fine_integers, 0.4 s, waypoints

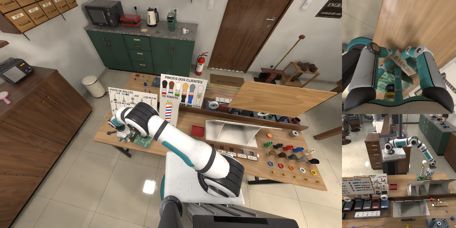R 356 563 40, -2 1 -100, 80 -60 -2, 39, tips 0 -28 145, 19 -6 142, 19 20 144, -19 20 144, -20 -6 142. Base. Camera 11 193 936, 54 2 -84, 3 -100 0
35622,56339,4038,-27918,-14014,146,3937,0,-2792,14468,1926,-626,14184,1866,2010,14438,-1879,2037,14412,-1954,-641,14196,0,0,0

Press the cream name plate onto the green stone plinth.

36106,58267,4962,-29567,-10163,11,2452,0,-2198,14174,1746,-626,14153,970,1605,14036,-992,1540,14019,-1725,-585,14056,5,16,2
